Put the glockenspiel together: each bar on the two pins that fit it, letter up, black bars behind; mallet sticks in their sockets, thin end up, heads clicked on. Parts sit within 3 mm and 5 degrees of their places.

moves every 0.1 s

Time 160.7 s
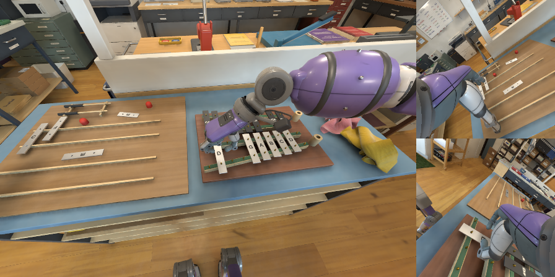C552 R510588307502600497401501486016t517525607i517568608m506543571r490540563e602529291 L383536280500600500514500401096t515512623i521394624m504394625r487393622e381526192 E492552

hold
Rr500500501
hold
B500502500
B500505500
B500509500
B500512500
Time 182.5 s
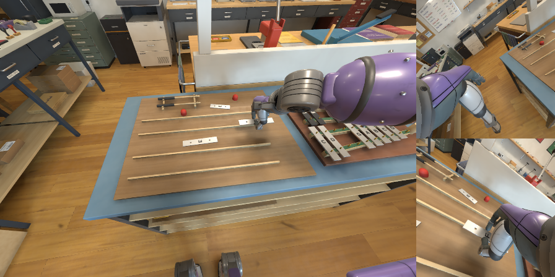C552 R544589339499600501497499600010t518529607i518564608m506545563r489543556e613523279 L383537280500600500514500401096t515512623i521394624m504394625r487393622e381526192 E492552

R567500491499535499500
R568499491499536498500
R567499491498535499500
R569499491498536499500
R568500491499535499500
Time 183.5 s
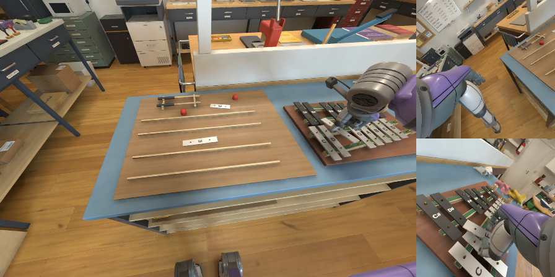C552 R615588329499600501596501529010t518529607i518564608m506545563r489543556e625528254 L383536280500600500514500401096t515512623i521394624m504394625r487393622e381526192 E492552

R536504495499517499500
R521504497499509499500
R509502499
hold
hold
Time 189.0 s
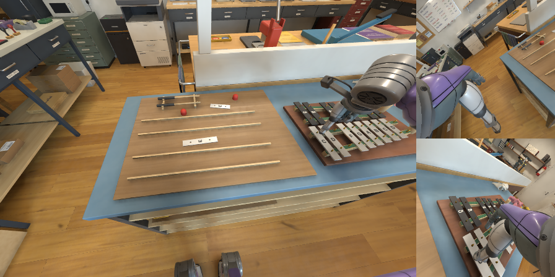C552 R600582331501600501574499567042t515504625i515577625m506544574r490540566e626528252 L383536280500600500514500401096t515512623i521394624m504394625r487393622e381526192 E492552

R443502510500461501500t500508499i500497500
R442503509500461501500t500511500
R442503508500461501500t500501500
R442502506500460501500t500507500i500490499m500500499r500500499e495496517
R442502503500460501500t500501500i500499500m500499500r500500501
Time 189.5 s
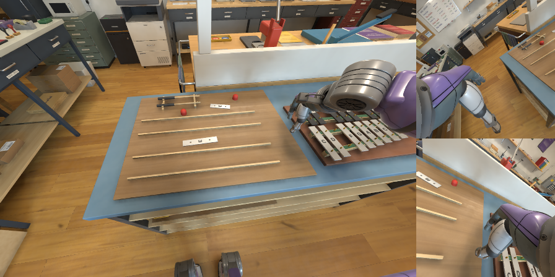C552 R573584335500600501520499598032t515512624i515574625m506544574r490540566e624528259 L383536280500600500514500401096t515512623i521394624m504394625r487393622e381526192 E492552

R443502500500461501500t500505500r500500501
R444503498500461501500t500503500m500500501
R445502496500461500500
R445502494500461500500r500500499e486495527
R445503491500461501500e484493528
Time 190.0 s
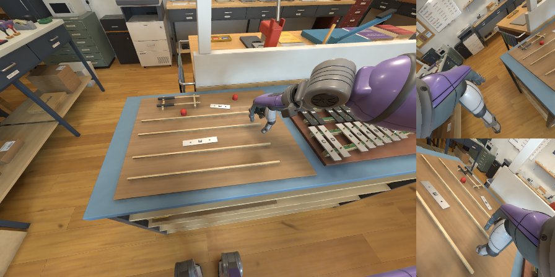C552 R545585333501600501453500588027t515517624i515575625m506543575r490540566e618526270 L383537280500600500514500401096t515512623i521394624m504394625r487393622e381526192 E492552

R447502489500461501500
R446502487499461501500
R446502486499461501500
R446502485500461500500
R446502485500461500500
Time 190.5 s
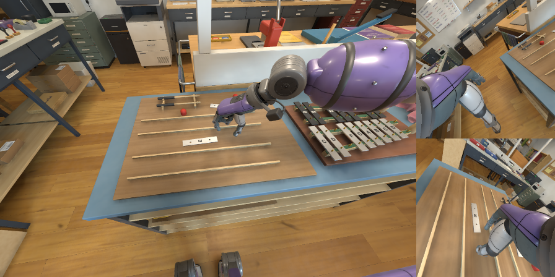C552 R515586326500600500405500532027t515517624i515575625m506543575r490540566e606524287 L383536280500600500514500401096t515512623i521394624m504394625r487393622e381526192 E492552

R449503486500461500500e459504535
R454504487500463501500e458507531
R465506490500473501500e467508522
R474507492500484501500
R487505496500493500500
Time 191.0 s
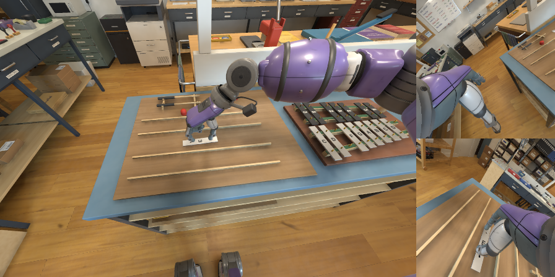C552 R496588320500600500401500485027t515517624i515575625m506543575r490540566e588527301 L383536280500600500514500401096t515512623i521394624m504394625r487393622e381526192 E492552

R495502499
hold
hold
R501507500
R501514500
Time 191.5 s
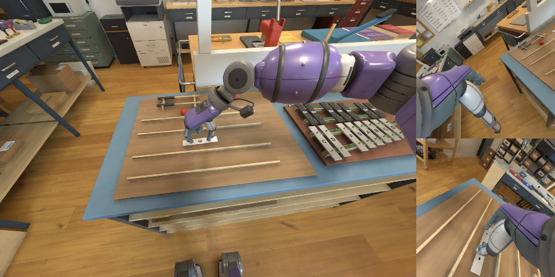C552 R495590320500600500401500484027t515517624i515575625m506543575r490540566e587528302 L383536280500600500514500401096t515512623i521394624m504394625r487393622e381526192 E492552

R501516500
R500512500
R500509500
R500508501
R500505505
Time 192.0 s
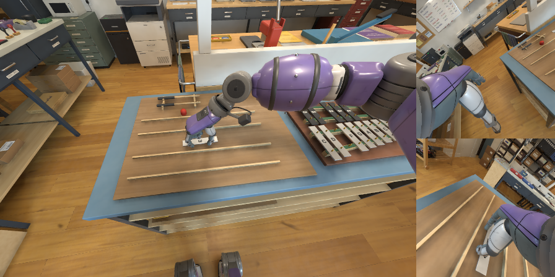C552 R495596321500600500401500484027t515517624i515575625m506543575r490540566e586532302 L383536280500600500514500401096t515512623i521394624m504394625r487393622e381526192 E492552

R499502509
R499501507i499501500
R499500503t499501500
R500495499
R500489498e503491499
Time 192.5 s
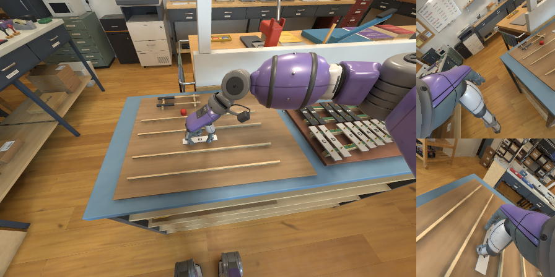C552 R495595323500600500401500484027t515518624i515576625m506543575r490540566e585532302 L383536280500600500514500401096t515512623i521394624m504394625r487393622e381526192 E492552

R500482498e503488499
R500479500e503488499
R500485500
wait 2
R500500500
hold
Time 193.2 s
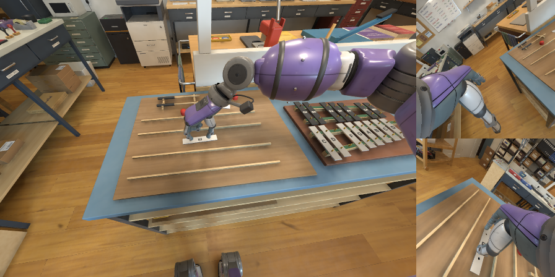C552 R495588322500600500401500485027t515518624i515576625m506543575r490540566e586528302 L383536280500600500514500401096t515512623i521394624m504394625r487393622e381526192 E492552

Rt500497501i500504501
Rt500488502i500514502
Rt500478500i500522500
Rt501475498i501521498
Rt501482497i501515497
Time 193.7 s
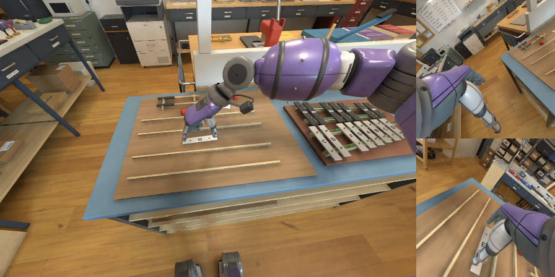C552 R495588322500600500401500484064t515493624i515601625m506543575r490540566e586528302 L383536280500600500514500401096t515512623i521394624m504394625r487393622e381526192 E492552

hold
Rt500497499i500503499
hold
R500499500500501500500t500506501i500497501
R500496502500506500500t500512501i500492501
R499492503500512501500t500514500i500489501
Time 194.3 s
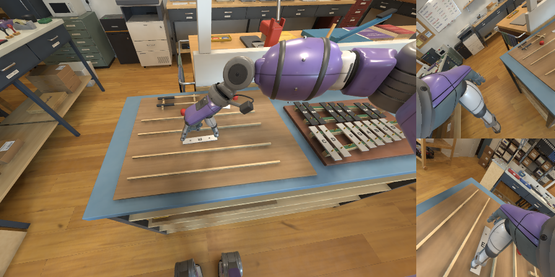C552 R495588323500600500401500488063t515494624i515601625m506543575r490540566e586527302 L383536280500600500514500401096t515512623i521394624m504394625r487393622e381526192 E492552

R499494503500523500500t500512496i500488499
R499498503500532500500t500511489i500487490
R499502503500537500500t500512484i500486484
R498503503500539500500t501510487i501489485
R498504503500539500500t501511492i501490492e494498503
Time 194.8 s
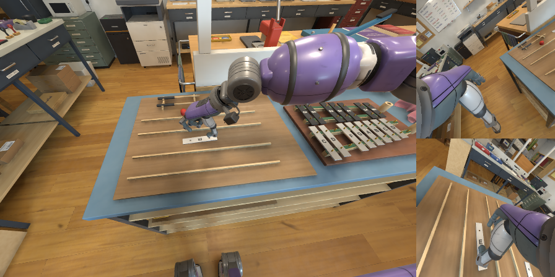C552 R495587324500600500406500533033t516513611i516579612m506543575r490540566e588522300 L383536280500600500514500401096t515512623i521394624m504394625r487393622e381526192 E492552

R498505504500540501500t501509498i501494499e491505505
R498505504501539501500t500505498i501495498m500500499e485509508
R497504505501539500500t499499500i500498500
R498505504501539500500t499500500i500497500
R498504503500537500500t500501500
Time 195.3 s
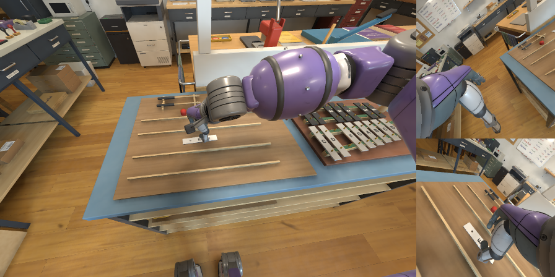C552 R494589326499600501454499589020t516522606i517570608m506543574r490540566e580526305 L383536280500600500514500401096t515512623i521394624m504394625r487393622e381526192 E492552

R499508503500529500500i500499500e474508509
R499510503500520499500t501507498i501492497m500500499r500500499e478506507
R499508502500510499500t501501500i500499500m500500501r500500501
Rt500503500i500497499m499500500r500501500
Rt500498501i499504501m500500501r500500501
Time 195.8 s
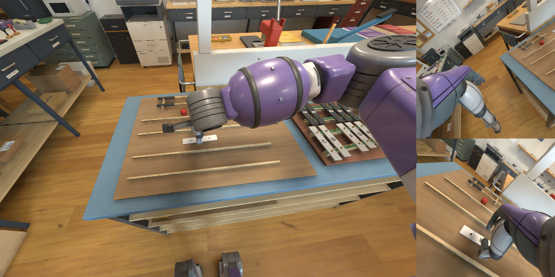C552 R493592328500600501484499599014t517526606i517566607m506543574r490540566e572529307 L383536280500600500514500401096t515512623i521394624m504394625r487393622e381526192 E492552

hold
R500502500t501501501i500500501
R501508499t500502499i500496499r500500499
R501515499t500502500i500498500r500500499
R501516499500501500500r499500500
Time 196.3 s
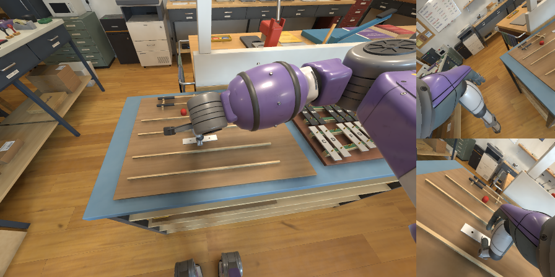C552 R493595327500600500483500599012t517527606i517566607m506543574r490540566e572531307 L383536280500600500514500401096t515512623i521394624m504394625r487393622e381526192 E492552

R501513499r500500501
R501510499
R500509500
hold
R500503500t500499500
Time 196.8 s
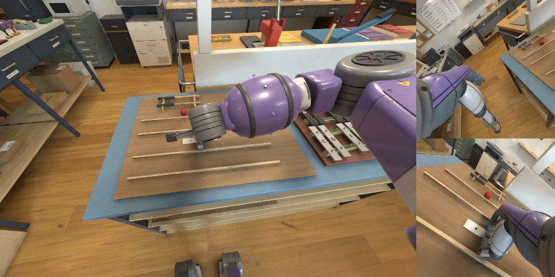C552 R494600327500600501484499599012t517528606i517566608m506543574r490540566e571534307 L383536280500600500514500401096t515512623i521394624m504394625r487393622e381526192 E492552

hold
hold
Rt500502500i500497500
Rt501504500i501495500
hold
Rt501500500i500499499r500500499
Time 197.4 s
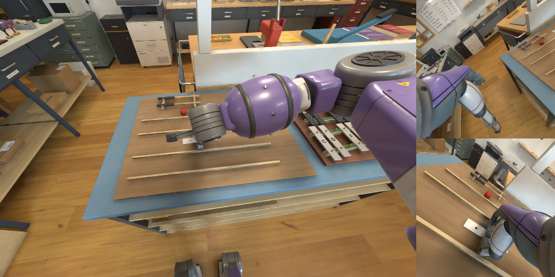C552 R494600327500600501484499599010t518530606i518565608m506543574r490540566e571534307 L383536280500600500514500401096t515512623i521394624m504394625r487393622e381526192 E492552

Rt500503499i500496498m500500498r500500498
Rt500505498i501494497m500500497r500500497
Rt500506497i501493497m500500497r500500497
R500500500t500507497i501492497m500500497r500500497
Rm500500497r500500497
R500499500t501507497m500500497r500500497
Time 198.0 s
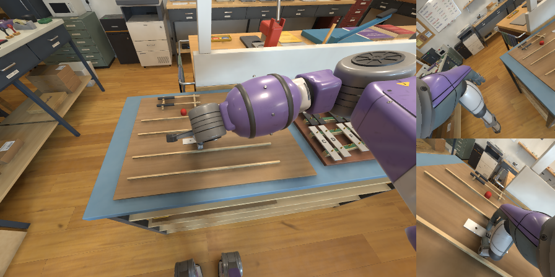C552 R494600327500600500484500599009t517530606i518564608m506543569r490540561e571534307 L383536280500600500514500401096t515512623i521394624m504394625r487393622e381526192 E492552

Rm500500497r500500497
R500498500
R500498500m500500497r500501497
R500494500
R500491500e499490501
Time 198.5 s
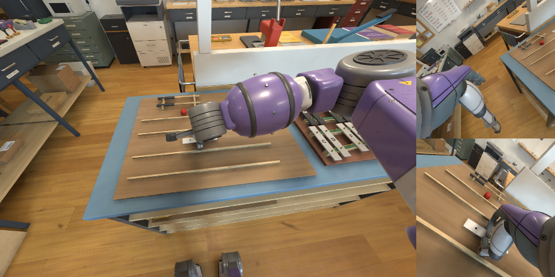C552 R494599327500600501484499599009t518529606i518564608m506543565r490541557e572533307 L383536280500600500514500401096t515512623i521394624m504394625r487393622e381526192 E492552

R500487500t500507497m500501498r500501499e500488501
R500487500
R500490500
hold
hold
hold
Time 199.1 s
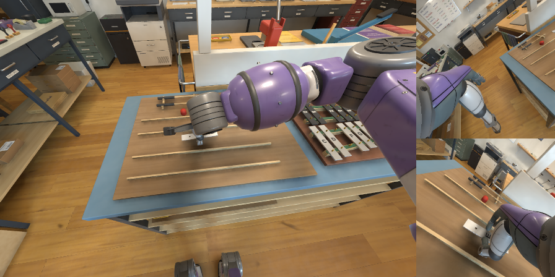C552 R494594327500600501484499599010t518529607i518564608m506544563r490542556e572529307 L383536280500600500514500401096t515512623i521394624m504394625r487393622e381526192 E492552

R512496502500504500500
R526493504500509500500
R545492507500516500500
R557495509500522500500e537495485
R565497510500526499500e541496481
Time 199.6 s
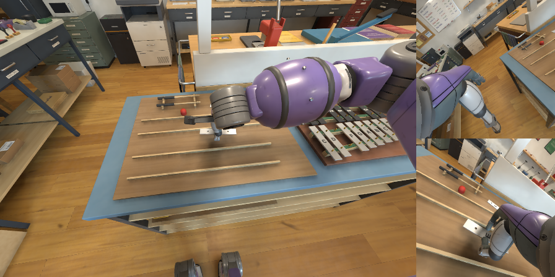C552 R513592330500600501509499600010t518529607i518564608m506544563r490542556e583528303 L383536280500600500514500401096t515512623i521394624m504394625r487393622e381526192 E492552

R567497511500527499500e541497478
R568497509499526500500e539497475
R569497508499526500500e539497472
R570497505500527500500e536499470
R569497503500527499500e534499469
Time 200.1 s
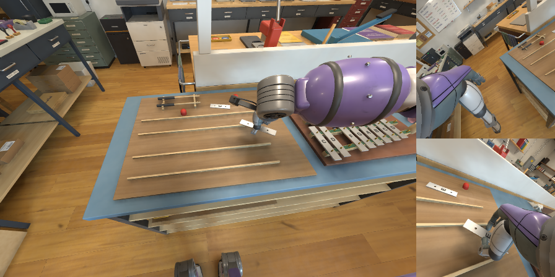C552 R548590334499600500553500585010t518529607i518564608m506544563r490542556e603527290 L383536280500600500514500401096t515512623i521394624m504394625r487393622e381526192 E492552

R568498500500525499500e530500468
R567497497500525499500e529501466
R569497494500525500500e526501464
R568497492500525500500e524499464
R568497491500525500500
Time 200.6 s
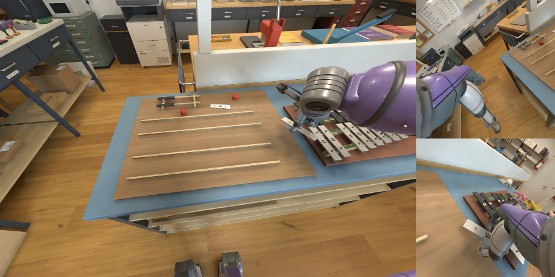C552 R583589331499600500584500554010t518529607i518564608m506544563r490542556e618527271 L383536280500600500514500401096t515512623i521394624m504394625r487393622e381526192 E492552

R567497490499525500500
R566497489499525500500
R563499489500524499500
R551501492500519499500
R538504494500513499500
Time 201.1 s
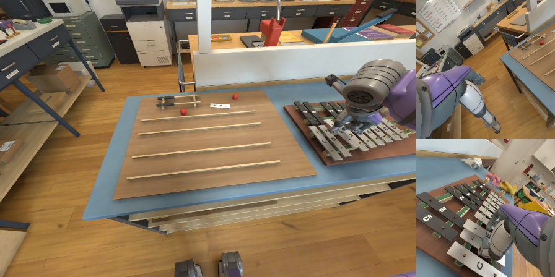C552 R613588326499600500598501517010t518529607i518564608m506544563r490542556e625528257 L383536280500600500514500401096t515512623i521394624m504394625r487393622e381526192 E492552

R519504497500506499500
hold
R500500500
R499500500500500500500
hold
R500502500
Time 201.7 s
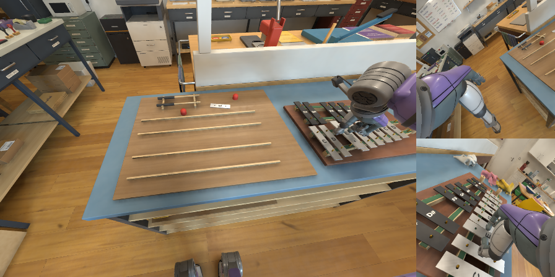C552 R616589325499600500599501514010t518529607i518564608m506544563r490542556e625528255 L383536280500600500514500401096t515512623i521394624m504394625r487393622e381526192 E492552

R501503500500500499500
hold
R500501500
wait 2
R500501499
R501502499
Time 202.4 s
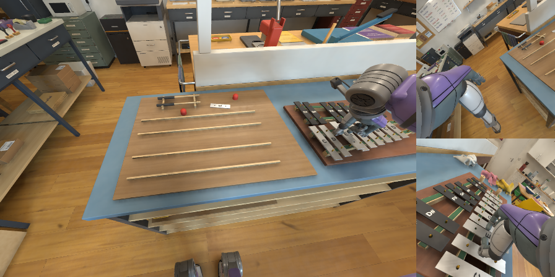C552 R616590325500600500599500514010t518529607i518564608m506544563r490542556e625528255 L383536280500600500514500401096t515512623i521394624m504394625r487393622e381526192 E492552

R501503499
R500505500
R500507500
R500508500
hold
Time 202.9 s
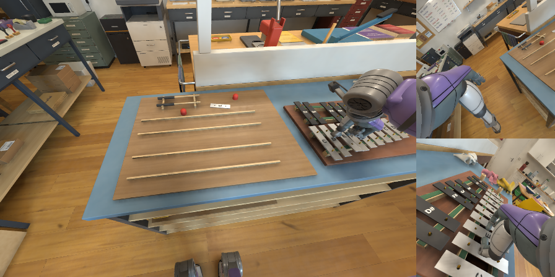C552 R617593325500600500599500514010t518529607i518564608m506544563r490542556e625529255 L383536280500600500514500401096t515512623i521394624m504394625r487393622e381526192 E492552

R500502500
hold
hold
Rt500504498i501496498
R500499500t499500500i500499500
Rt500499500i500501500
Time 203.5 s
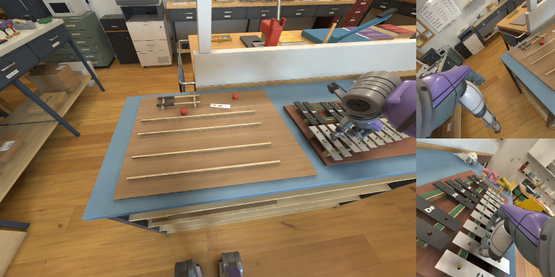C552 R617593325500600500599500514010t517529607i518564608m506544563r490542556e625529255 L383536280500600500514500401096t515512623i521394624m504394625r487393622e381526192 E492552

R500497500t500498500i500502500
R500494500t500497500i500503500
R500491500t500497500i500504500m500499504r500499504
R500488500m500499507r500498506
R498485501500499500500m500499507r500498506
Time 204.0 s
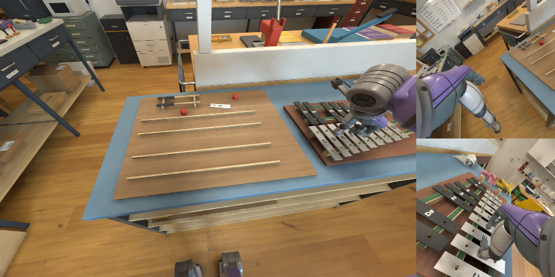C552 R617589325500600500599500514015t517526606i518569608m506543569r490540561e625528255 L383536280500600500514500401096t515512623i521394624m504394625r487393622e381526192 E492552

R489484505500497500500m500500506r500499505
R477486511500493500500m500500504r500500504
R459492520500486500500e492495524
R446498526500479500500e487495532
R438502530500476500500m500500501e482494539
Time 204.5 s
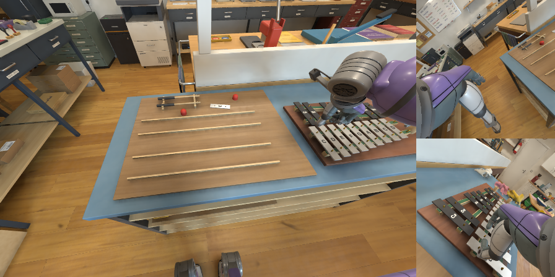C552 R598585334500600500593500536016t517525607i518569608m506543574r490540566e622527263 L383536280500600500514500401096t515512623i521394624m504394625r487393622e381526192 E492552

R436505530500476500500
R436504531500477500500
R435504531500476500500
R436504531500476501500
R436504530500476501500e469498534
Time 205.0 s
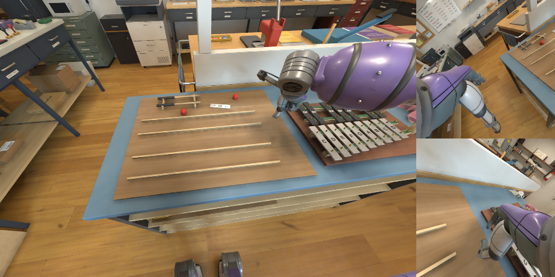C552 R569587348501600500574500568016t517525607i518569608m506543574r490540566e609527284 L383536280500600500514500401096t515512623i521394624m504394625r487393622e381526192 E492552

R435504531501476501500e464498534
R436503531501477500500e463499531
R437504530501477500500e460502529
R437504530501476501500e461503525
R438504530501476501500e460504522
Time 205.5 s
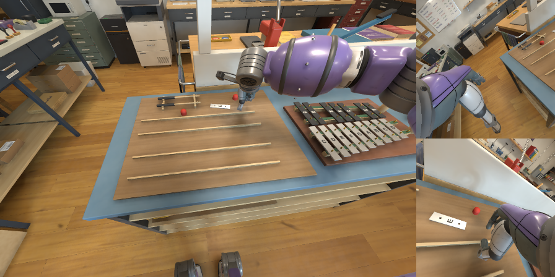C552 R533589365500600500536500593016t517525607i518569608m506543574r490540566e589526300 L383536280500600500514500401096t515512623i521394624m504394625r487393622e381526192 E492552

R440505529501477501500e458505520
R451507524501482500500
R465508518501487501500
R481507510
R495502504501498501500
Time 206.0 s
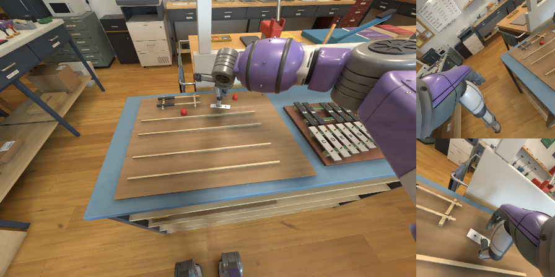C552 R514593374500600500512500599016t517525607i518569608m506543574r490540566e573530307 L383537280500600500514500401096t515512623i521394624m504394625r487393622e381526192 E492552

R501500501
hold
R501502501500500500500t500501500i500499500
R502508501t500503499i500497499m500500499
R503515501t500502500i500498500m500501500
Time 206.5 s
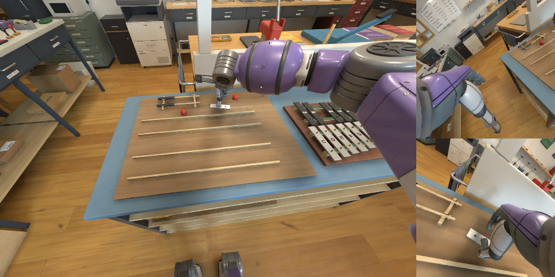C552 R514595375500600501512499599013t517527606i518567608m506543574r490540566e573531307 L383537280500600500514500401096t515512623i521394624m504394625r487393622e381526192 E492552

R503516500t500503499i500497499m500500499
R502513500t500500501i499500500m500500501
R501510501t500499500
R500509500i500501500
R500505500
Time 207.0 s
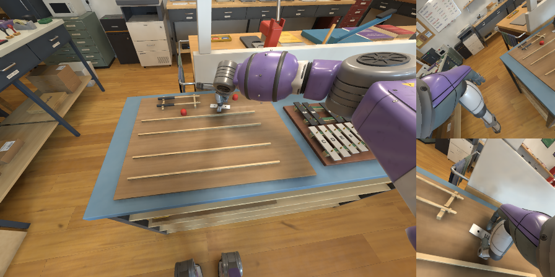C552 R515600375500600501512499599013t517528606i517567608m506543575r490540566e572534307 L383537280500600500514500401096t515512623i521394624m504394625r487393622e381526192 E492552

hold
hold
Rt500504501i500495500
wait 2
Ri501495500
Rt500502501i500499500
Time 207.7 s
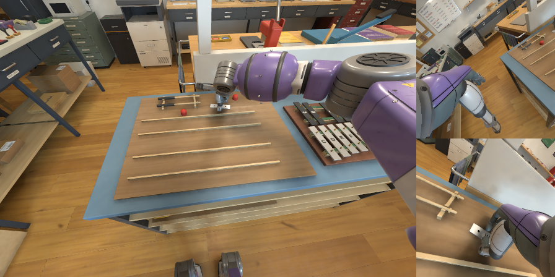C552 R515600375500600501512499599006t517531606i518562608m506543575r490540566e572534307 L383537280500600500514500401096t515512623i521394624m504394625r487393622e381526192 E492552

hold
Rt501503501i500501500
Rt501503501
hold
R500501500t500502501
hold
R500500500t500502500
R501498500
R501494500
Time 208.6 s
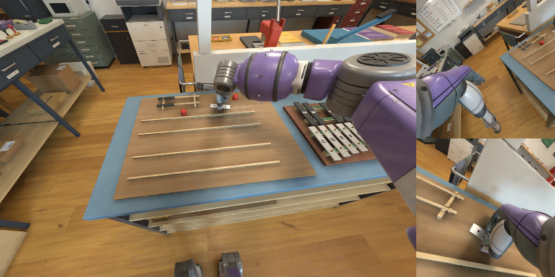C552 R515600375500600501512499599001t518537606i518563608m506543575r490540566e573534307 L383537280500600500514500401096t515512623i521394624m504394625r487393622e381526192 E492552

R500489501t500497500i500499499e500491501
R499486500t500499499i500496498m500500499
R499488500t500499500i500497500
Rt500503501i500496501
Rt500503501i500496501m500500501
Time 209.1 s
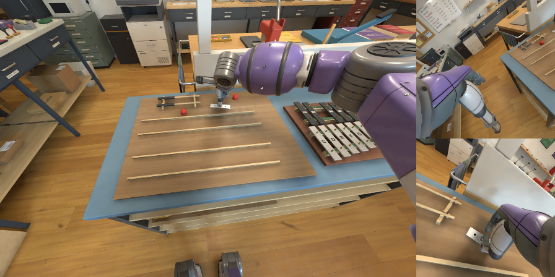C552 R515595375500600501512499599000t518536606i518559608m506543574r490540566e573531307 L383536280500600500514500401096t515512623i521394624m504394625r487393622e381526192 E492552

Ri501495500m500500501
R500500500i501494500
Rt500501500i501495500
R500498500t500495500i499506500
R500494500t500489501i498513499
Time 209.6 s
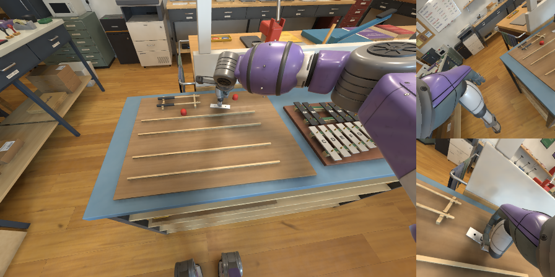C552 R515594375500600501512499599000t518538607i519554608m507543575r490540566e573530307 L383536280500600500514500401096t515512623i521394624m504394625r487393622e381526192 E492552

R500491500t500488500i498515499
Rt500491501
R500498500t499496500
Rt500498499i500501500
hold
R498500500
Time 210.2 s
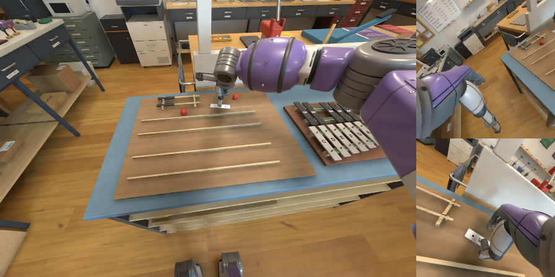C552 R515592375500600501512499599016t517525606i517569607m506543575r490540566e573529307 L383536280500600500514500401096t515512623i521394624m504394625r487393622e381526192 E492552

R491501500
R486501501
R489501501
hold
hold
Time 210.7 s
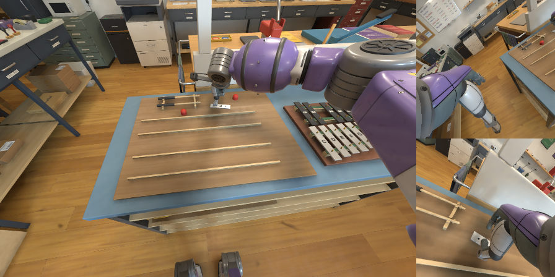C552 R511592375500600501512499599016t517525606i517569607m506543575r490540566e570530308 L383536280500600500514500401096t515512623i521394624m504394625r487393622e381526192 E492552

hold
hold
R500509499
R501516499500501499500
R501518499
